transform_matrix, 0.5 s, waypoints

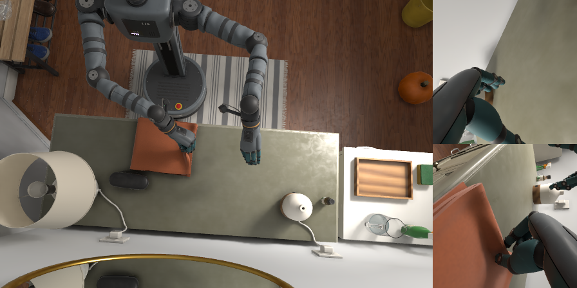R 552 195 38, 57 -2 -82, 2 100 -2, 0, tips 15 37 125, 16 57 127, 6 43 74, -10 40 66, -21 39 60. L 532 456 113, 7 37 -93, -98 18 0, 96, tips 15 12 123, 21 -104 125, 4 -106 126, -13 -107 122, -28 -102 103. Camera 697 312 1259, -14 1 -99, -7 100 2
right matrix: -0.821 0.016 0.570 0.552 0.003 1.000 -0.024 0.195 -0.570 -0.018 -0.821 0.038; gripper: 0.000; thumb: 0.015 0.037 0.125; index: 0.016 0.057 0.127; middle: 0.006 0.043 0.074; ring: -0.010 0.040 0.066; little: -0.021 0.039 0.060
left matrix: -0.166 -0.984 0.065 0.532 -0.912 0.179 0.370 0.456 -0.376 0.002 -0.927 0.113; gripper: 0.096; thumb: 0.015 0.012 0.123; index: 0.021 -0.104 0.125; middle: 0.004 -0.106 0.126; ring: -0.013 -0.107 0.122; little: -0.028 -0.102 0.103

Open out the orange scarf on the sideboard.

right matrix: -0.820 0.008 0.572 0.552 0.007 1.000 -0.005 0.172 -0.572 0.000 -0.820 0.091; gripper: 0.001; thumb: 0.017 0.061 0.116; index: 0.020 0.030 0.116; middle: 0.006 0.043 0.068; ring: -0.010 0.040 0.061; little: -0.020 0.040 0.055
left matrix: -0.166 -0.984 0.065 0.532 -0.911 0.179 0.370 0.455 -0.376 0.002 -0.927 0.113; index: 0.021 -0.105 0.125; little: -0.028 -0.104 0.103
